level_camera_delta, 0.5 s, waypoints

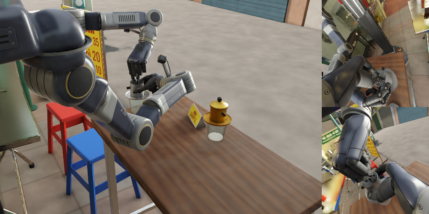R -89 500 1080, -87 47 14, 15 0 99, 49, tips 16 15 124, 24 79 125, 7 79 126, -10 43 56, -22 42 51. L -95 461 1079, 0 100 -1, 45 1 89, 0, tips 15 -37 125, 16 -54 126, 6 -45 64, -10 -42 57, -22 -42 51. Base. Camera 1437, 0 48 88, 100 0 0

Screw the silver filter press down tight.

R500502500500500500486t499524495i499487498m500488497r500500500l501500501 L500490500501424501508t500506499i499492500m500499506r500501504l500502506 B500500500
